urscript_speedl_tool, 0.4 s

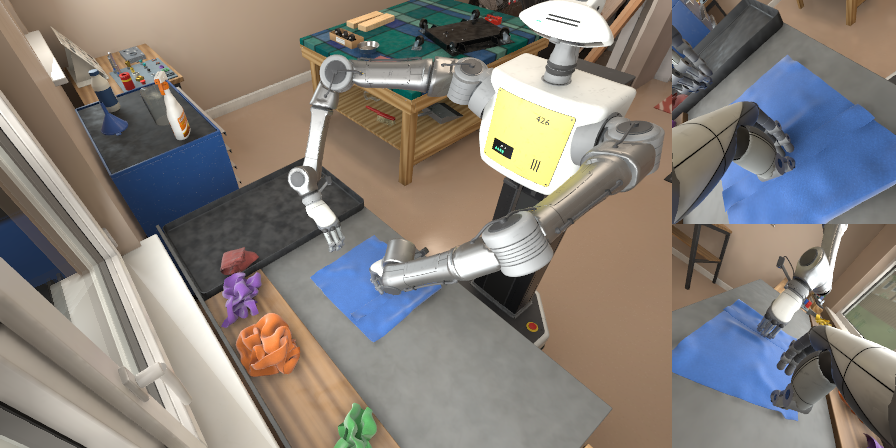R -74 959 851, 9 98 -15, 51 -17 -84, 32, tips 15 26 134, 25 75 135, 7 75 135, -11 76 132. L 100 1036 710, 16 96 -22, 54 -27 -79, 6, tips 17 -39 134, 25 -61 135, 6 -62 135, -11 -62 131. Base. Camera 1061, -5 72 70, 100 7 0

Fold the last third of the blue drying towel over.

speedl(in_tool([-0.074, 0.126, 0.028, 0.13, 0.01, -0.04]), a=5) # right
rq_move(218) # right
set_thumb([0.002, 0.031, -0.010]) # right
set_index([0.000, -0.015, -0.006]) # right
set_middle([0.000, -0.009, -0.004]) # right
set_ring([0.000, 0.000, 0.000]) # right
speedl(in_tool([0.020, 0.036, -0.055, 0.11, 0.00, 0.00]), a=5) # left
rq_move(190) # left
set_thumb([-0.003, 0.017, 0.000]) # left
set_index([0.000, -0.017, 0.000]) # left
set_middle([0.000, -0.019, 0.000]) # left
set_ring([0.000, -0.017, 0.000]) # left
set_base([0.000, 0.000, 0.000])
